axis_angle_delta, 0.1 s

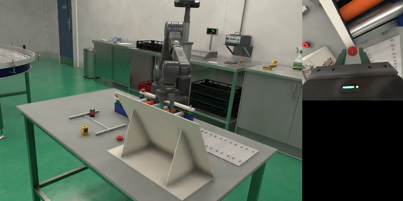R 504 444 117, 0 0 -100, -93 36 0, 41. Base. Camera 1420 1218 569, -68 -66 -31, -71 71 6

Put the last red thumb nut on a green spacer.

position: 0.0 0.0 1.3; rotation: -0.12 0.11 0.99 0.5
base: 0.0 0.0 0.0
